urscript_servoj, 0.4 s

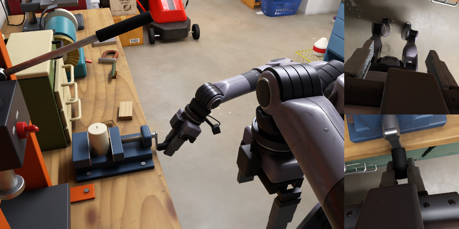R joints -32 63 23 125 -129 61 -156, 393 -434 1, 58 0 -82, 0 -100 0, 22. L joints 108 5 -76 93 -71 104 -88, 341 -21 244, 0 0 -100, 0 -100 0, 94. Torso joints 381. Camera 565 264 660, -21 -78 -59, -97 26 0
servoj([-0.5570, 1.0989, 0.4031, 2.1746, -2.2527, 1.0662, -2.7205]) # right
rq_move(196) # right
servoj([1.8840, 0.0884, -1.3305, 1.6162, -1.2370, 1.8107, -1.5331]) # left
rq_move(0) # left
set_torso([0.381])

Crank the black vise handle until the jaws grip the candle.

servoj([-0.4807, 1.1394, 0.3216, 2.2661, -2.2995, 1.1340, -2.5828]) # right
rq_move(201) # right
servoj([1.8841, 0.0912, -1.3296, 1.6206, -1.2364, 1.8102, -1.5313]) # left
